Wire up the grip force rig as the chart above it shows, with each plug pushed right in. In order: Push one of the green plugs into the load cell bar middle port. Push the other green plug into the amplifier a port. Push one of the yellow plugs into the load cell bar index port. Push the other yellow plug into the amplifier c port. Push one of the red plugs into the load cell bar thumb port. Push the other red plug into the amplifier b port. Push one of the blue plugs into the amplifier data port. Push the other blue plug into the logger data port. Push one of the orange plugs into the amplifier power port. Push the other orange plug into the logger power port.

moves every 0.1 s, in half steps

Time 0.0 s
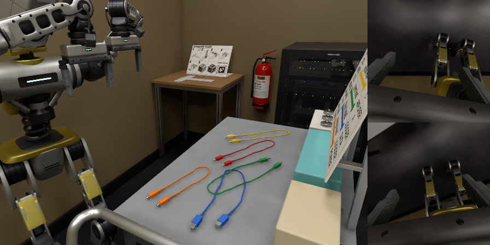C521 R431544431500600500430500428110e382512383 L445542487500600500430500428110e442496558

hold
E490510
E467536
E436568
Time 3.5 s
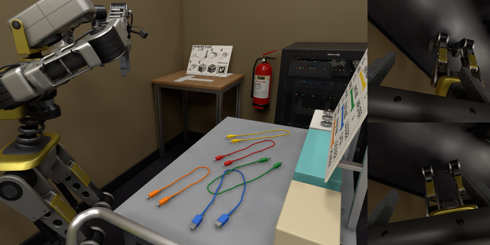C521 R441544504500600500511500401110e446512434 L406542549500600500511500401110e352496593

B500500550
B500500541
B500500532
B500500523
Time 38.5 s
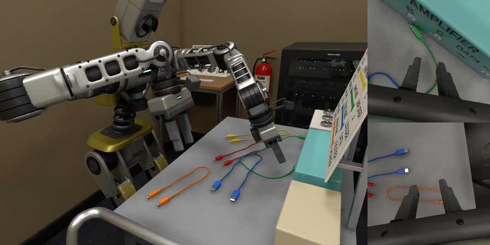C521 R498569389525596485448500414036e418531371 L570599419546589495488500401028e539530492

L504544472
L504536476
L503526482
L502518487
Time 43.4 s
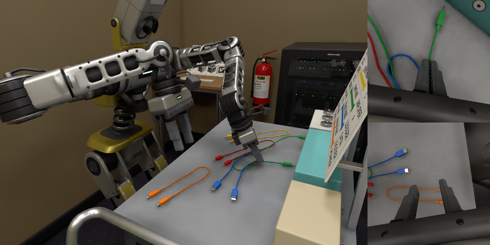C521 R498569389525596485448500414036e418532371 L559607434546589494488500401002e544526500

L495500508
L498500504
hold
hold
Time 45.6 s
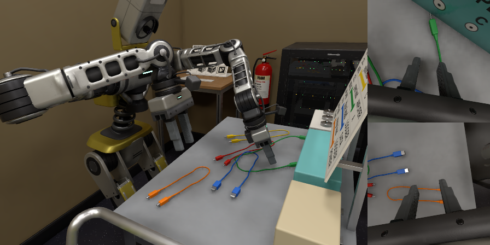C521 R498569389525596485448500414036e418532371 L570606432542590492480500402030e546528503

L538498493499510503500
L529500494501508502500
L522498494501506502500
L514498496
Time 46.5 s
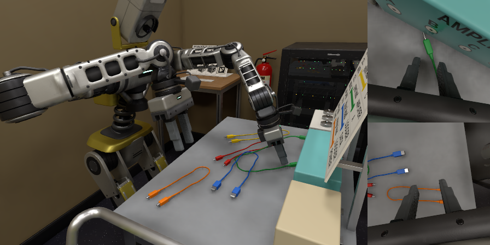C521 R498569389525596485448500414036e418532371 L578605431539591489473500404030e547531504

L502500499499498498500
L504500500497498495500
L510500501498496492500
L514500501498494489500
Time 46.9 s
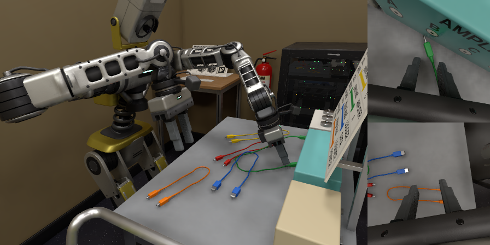C521 R498569389525596485448500414036e418532371 L579605431544589489475500403030e547530504

L513502499498492489500
L513502499497492490500
L514502501497492490500
L514502501498492489500
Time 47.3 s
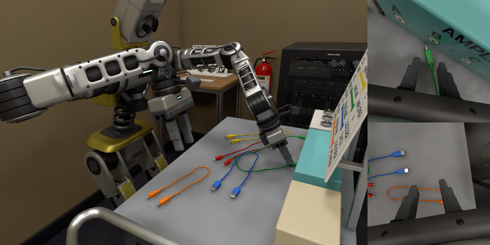C521 R498569389525596485448500414036e418532371 L582606431551585490481500402030e546531502

L513502499498494489500
L509504499498496492500
L505508501
L503510501499498498500
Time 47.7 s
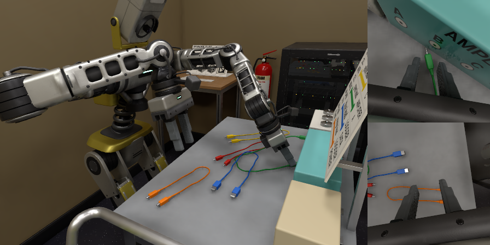C521 R498569389525596485448500414036e418532371 L584607431555583490484499401030e545532501

L502510499
L502508499e496500493
hold
hold
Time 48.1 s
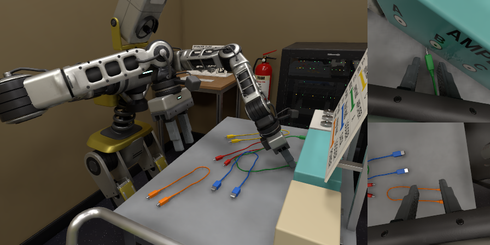C521 R498569389525596485448500414036e418532371 L584608430555583491485499401030e545532500

hold
hold
L500502500
L500504500500500500497
L500502500500500500509
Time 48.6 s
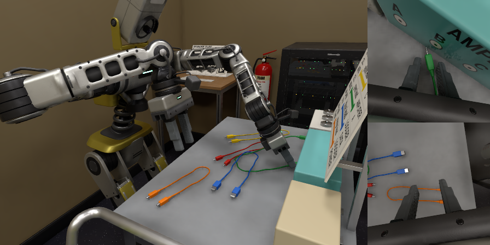C521 R498569389525596485448500414036e418532371 L584609430555583491484499401028e545532500

L500500500500500500497
L500500500
hold
L500500500500500500497
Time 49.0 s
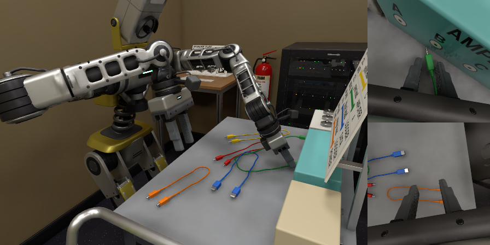C521 R498569389525596485448500414036e418532371 L584609430555583491484499401021e545532500

hold
L500500500502500499497
hold
L500502500500500500497
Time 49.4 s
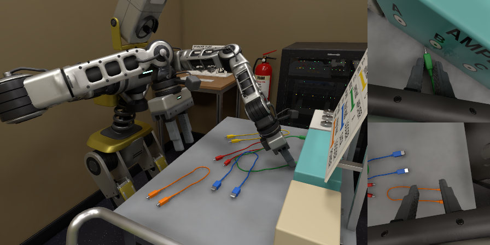C521 R498569389525596485448500414036e418532371 L584609430556583491485500401017e545532500

hold
hold
L500502500
L497502502
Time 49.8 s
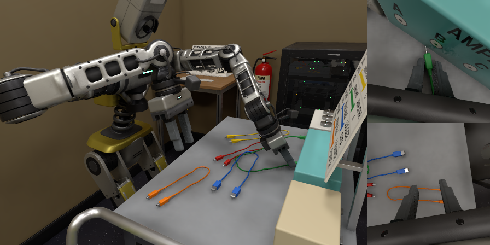C521 R498569389525596485448500414036e418532371 L584609431556582491485500401016e545532500

L491502505
L488502507500502500497
L490500506500502500496
L493500504500500500509
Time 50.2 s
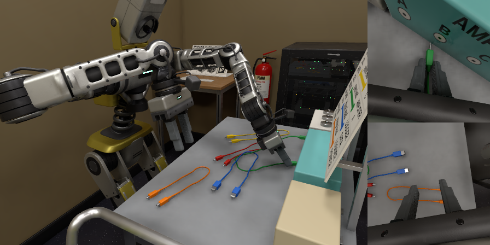C521 R498569389525596485448500414036e418532371 L582609432556582490484500401012e545531501

L498500501500498500497
hold
hold
L500500500500502500496
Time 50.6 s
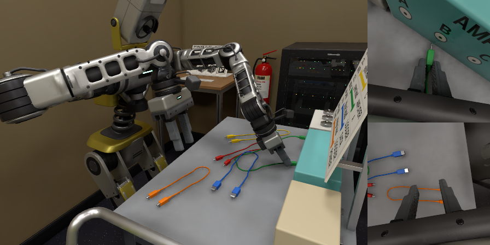C521 R498569389525596485448500414036e418532371 L582609432556582491485500401012e545531501

L500500500500502500509
L502500499500500500509
hold
L500500500
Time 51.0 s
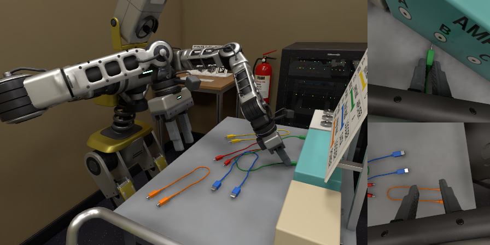C521 R498569389525596485448500414036e418532371 L582609432556582491484500401012e545531501

hold
hold
L500500500500500500490
hold
hold
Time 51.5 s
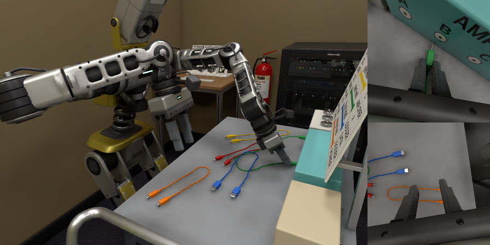C521 R498569389525596485448500414036e418532371 L582609432556582491484500401011e545531501

L500500500500500500515
L500500500500500500505
hold
hold
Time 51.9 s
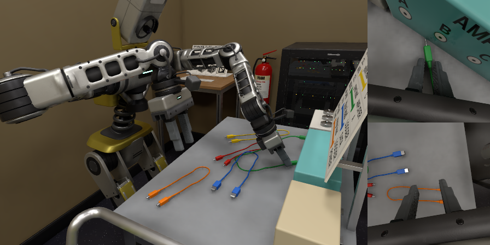C521 R498569389525596485448500414036e418532371 L582609432556582491484500401016e545531501

hold
hold
L504500500
L509500499
L511500498
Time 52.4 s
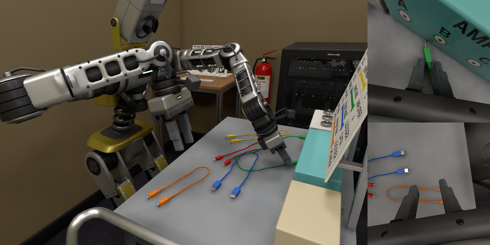C521 R498569389525596485448500414036e418532371 L583609432556582491484500401016e545532501

L511500498
L508500498
L506500499
L503500501500500500497
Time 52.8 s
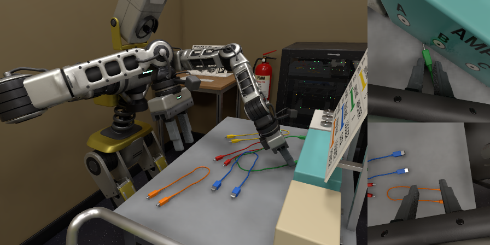C521 R498569389525596485448500414036e418532371 L584609432556583491484500401017e545532501

L502502499500500500508
L502502499500500500490
L502502499500502500515
hold
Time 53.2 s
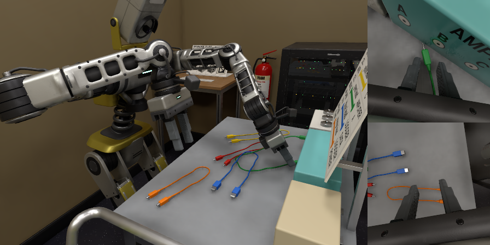C521 R498569389525596485448500414036e418532371 L584608432556582491484500401031e545532501

L504508500500502500487
hold
hold
L502502499498500501497
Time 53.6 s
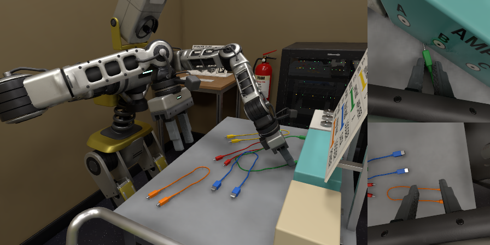C521 R498569389525596485448500414036e418532371 L584609432556582491484500401016e545532501

hold
L502502499500500500492
L502502499501500502492
L503508498501502502494
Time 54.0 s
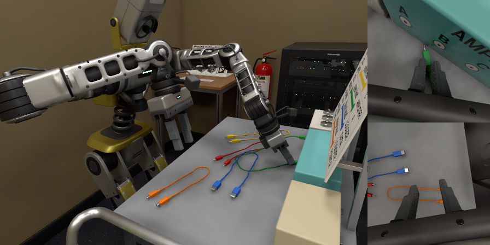C521 R498569389525596485448500414036e418532371 L584607432556582491485499401008e545532501

L502510499500502500494
L501512497500502500495
L502512499
hold
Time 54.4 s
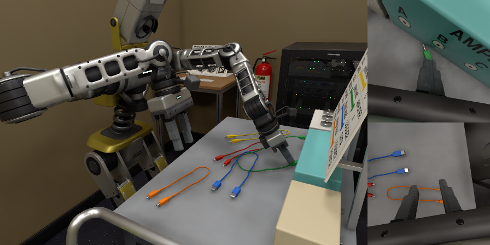C521 R498569389525596485448500414036e418532371 L584607432556582490484499401000e545532501

hold
L501500502
L501490502501500502532
L498482501
